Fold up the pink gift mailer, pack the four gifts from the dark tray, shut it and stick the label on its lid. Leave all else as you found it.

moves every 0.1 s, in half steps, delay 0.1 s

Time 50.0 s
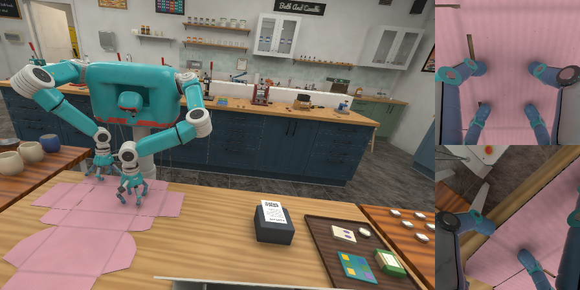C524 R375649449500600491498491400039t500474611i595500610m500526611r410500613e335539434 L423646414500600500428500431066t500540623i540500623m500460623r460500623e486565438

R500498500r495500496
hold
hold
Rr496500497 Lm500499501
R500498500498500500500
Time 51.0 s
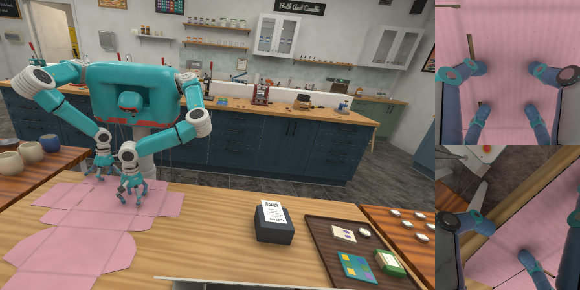C524 R375649449500599488498488401039t500474610i595500610m500526611r405500610e335540434 L423646414500600500428500431066t500540623i540500623m500460623r460500623e486565438

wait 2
R500498496t500499502
R500498494
R500498494t500499502
R500500494
R500500492
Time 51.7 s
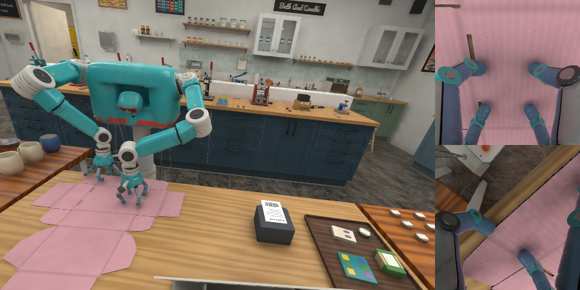C524 R376649448500599488499488401040t500473611i595500610m500526611r405500610e335540434 L423646414500600500428500431066t500540623i540500623m500460623r460500623e486565438

R498500492
R498502492
hold
Rt500501501
hold
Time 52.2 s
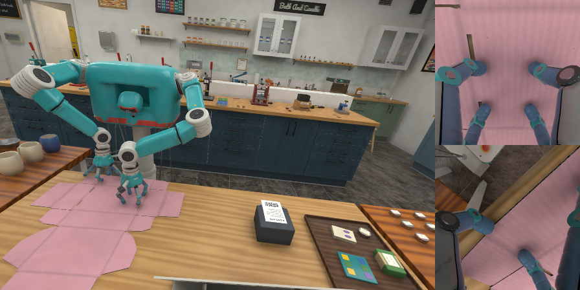C524 R375649447500599488499488401041t500472611i595500610m500526611r405500610e335539434 L423646414500600500428500431066t500540623i540500623m500461623r460500623e486565438

Li499500500
Rt500502501 Li499500500
Li499500500
Li499500500m500498500
Rt500502501 Li501500500
Li501500500
Li501500500
Li500500501
Li499500500
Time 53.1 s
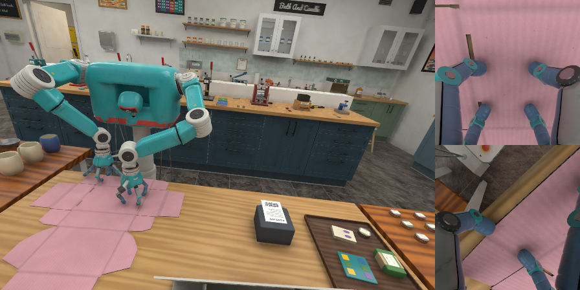C524 R375649447500599488499488401039t500473611i595500610m500526611r405500610e335539434 L423646414500600500428500431066t500540623i539500622m500460623r460500623e486565438

Li499500500
Li500500499
Li500500499
Li501500500
Li500500501
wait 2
R500500494
R500500492 Lm500499501
hold
R500500492
R500500492t500502500
R500500492 Lr499500500
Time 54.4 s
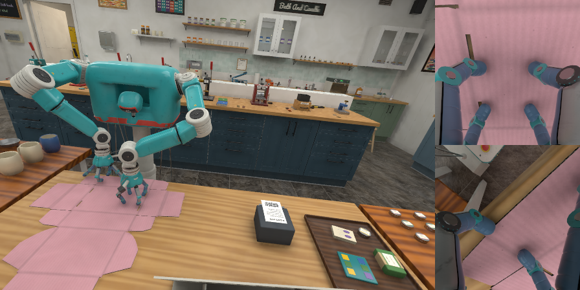C524 R375649447500599488499488401039t500473612i595500610m500526611r405500610e335539434 L423646414500600500428500431066t500540623i540500623m500460623r460500623e486565438

R500500492
Li499500499
hold
hold
R500498496
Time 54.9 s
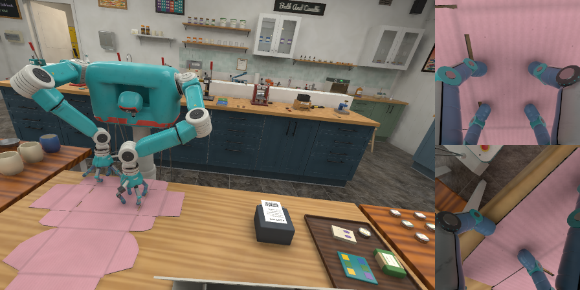C524 R375649446500599488499488401039t500474611i595500610m500526611r405500610e335539434 L423646414500600500428500431066t500540623i539500623m500460623r460500623e486565438

R500496496 Lm500499500
R500494496t500501500
R500494496
R500494498
hold
R500492500 Li501500501
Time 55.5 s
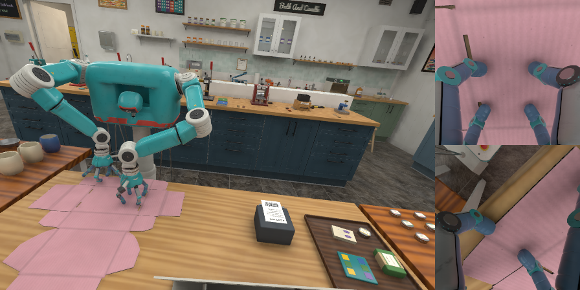C524 R375648446500599488498488401039t500474612i595500610m500526611r405500610e334539434 L423646414500600500428500431066t500540623i539500622m500460623r460500623e486565438

R500490498t500501499
R500490498 Lr499500501
R500490500
R500490500t500499500 Lm500500501
R500492500
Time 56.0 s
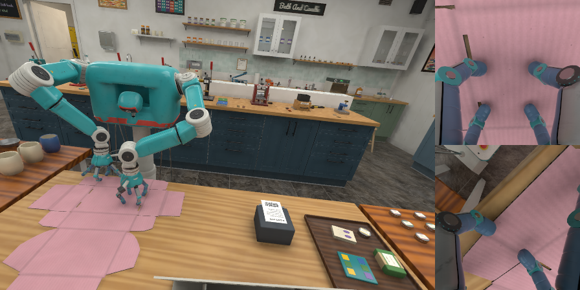C524 R375647445500599487498487401038t500475611i595500610m500526611r405500610e334537434 L423646414500600500428500431067t500540623i540500623m500460623r461500623e486565438

hold
Lr498500500
R500496502
hold
R500494502 L500500502
R502488510 L498494500
R504480520 L494486498
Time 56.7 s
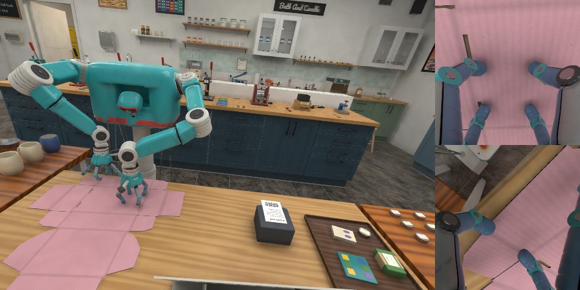C524 R375646445500599488498488401039t500474611i595500610m500526611r405500610e334536434 L423646414500600500428500431066t500540623i540500623m500460623r460500623e485565438

R505476526e512486502 L494478496r501500500
R505478526 L494478496t500504500i504500500m500496499r497500500
R505478526 L492486494t500508500i508500500m500492499r493500500
R507478526 L486494492t500504500i504500500m500497499r497500500
R507476526 L484498490t500509500i510500500m500491500r490500500
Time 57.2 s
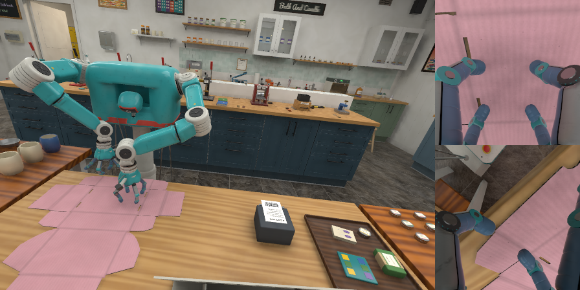C524 R377640452500599487498487401039t500474611i595500610m500526611r405500610e336533434 L421642412500600500428500431076t500545623i544500624m500455623r456500623e484563437

R505478524 L484498490t500504500i504500500m500496500r496500500
R502486514 L484496492t500511500i511500500m500489500r488500500
R502492506 L482496492t500504500i504500500m500496500r496500500
L480496491500500500500t500510500i511500500m500489500r489500500
L484496492t500516500i516500500m500484500r484500500
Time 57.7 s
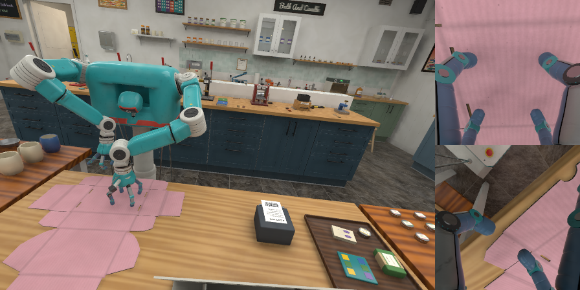C524 R378637455500599487498487401039t500474611i595500610m500526611r405500610e337531434 L416643410500600500428500431094t500554623i554500624m500446623r446500624e478564436

L490496496t500518500i518500500m500482500r482500500
Li512500499r488500499
L500496502
hold
L500502502t500499500
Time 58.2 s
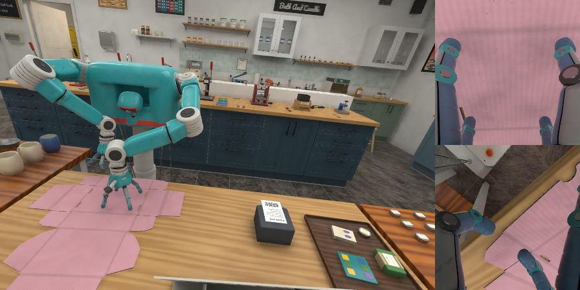C524 R378637455500599488498488401039t500474611i595500610m500526611r405500610e337531434 L414643409500600500428500431126t500573623i572500623m500427623r428500623e477564436

L500506502t500499500
L500508502
L500506502
L500502502
hold
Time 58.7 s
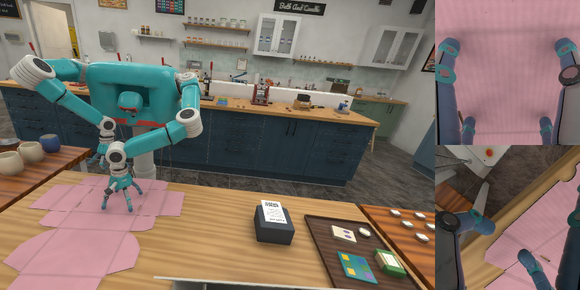C524 R378637455500599488498488401039t500474611i595500610m500526611r405500610e337531434 L414645409500600500428500431126t500572623i573500623m500427623r427500623e476565436

hold
L500500502
L498502502
L500502502
L500502502
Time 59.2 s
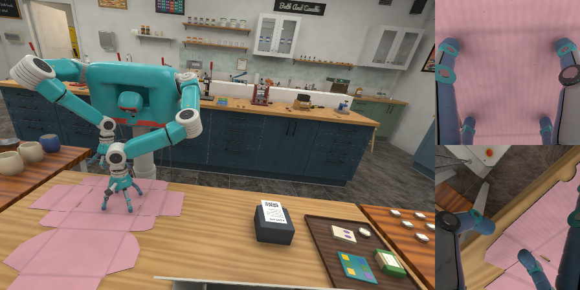C524 R378637455500599488498488401039t500474611i595500610m500526611r405500610e337531434 L414646409500600500428500431126t500572623i573500623m500427623r427500623e476566436

L502502502
L500502502
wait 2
L502502506
L502502508m500501500
L500502512500502500500
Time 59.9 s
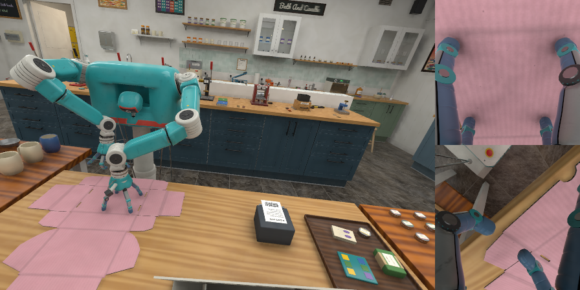C524 R378637455500599488498488401039t500474611i595500610m500526611r405500610e337531434 L414646409500600500428500431126t500573623i573500623m500427623r427500623e476566437

L500500516
L500500516500502500500
L500502514
L500500514502502500500i498500501
L500500514
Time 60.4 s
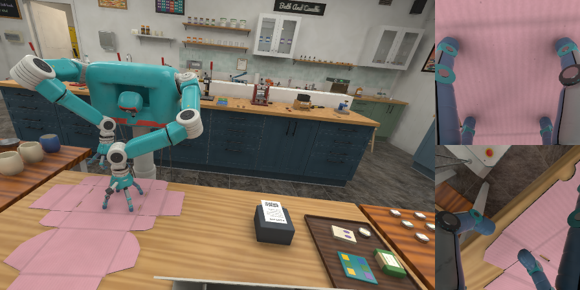C524 R378637455500599488498488401039t500474611i595500610m500526611r405500610e337531434 L414646411500600500427500432126t500573623i574500623m500428623r427500623e477566437

hold
hold
hold
Rt500503502i499500501m500500502r501500501 L500500506500500500500
Rt500513506i486500510m500498509r514500510
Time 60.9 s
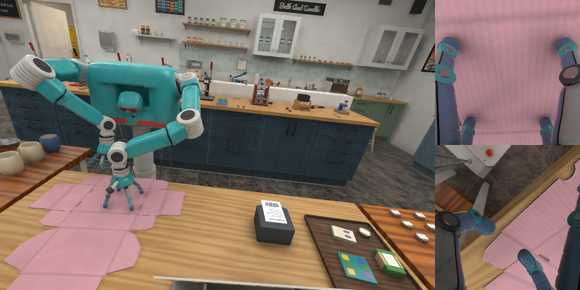C524 R378637455500599488498488401039t500474612i595500610m500526611r405500610e337531434 L414646413500600500426500432126t500573623i574500623m500428623r427500623e477566437

Rt500529507i453500522m500494516r548500522 Li497500501m500499500
Rt500540500i434500520m500494516r567500520
Rt500538492i437500511m500493510r562500511
Rt500526489i460500502m500493504
Rt500512493i480500498r520500498
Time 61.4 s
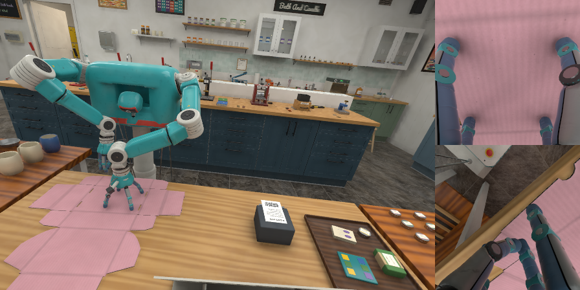C524 R378637455500599488498488401000t500519614i527500632m500524631r473500632e337531434 L414646413500600500427500432126t500573623i573500623m500427623r427500623e477566437

Rt500501499i494500499m500495499r507500499
Rt500499501i490500493m500490492r509500493
Rt500491505i494500479m500490478r506500479
Rt500482509i497500466m500493465r503500466
Rt500484508i507500467m500498465r493500467 Lt500499501
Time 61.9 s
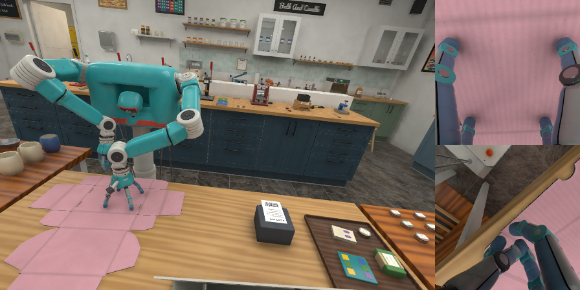C524 R378637455500599488498488401000t500517614i510500612m500523619r491500612e337531434 L414646413500600500427500432126t500573623i573500623m500427623r427500623e477566437

Rt500487507i510500480r490500480
Rt500496502i506500491m500501490r494500491
Rt500496502i504500498m500502497r496500498
Rt500496502i502500499m500501498r498500499
R500502502i501500499r499500499 L502502504t500499500
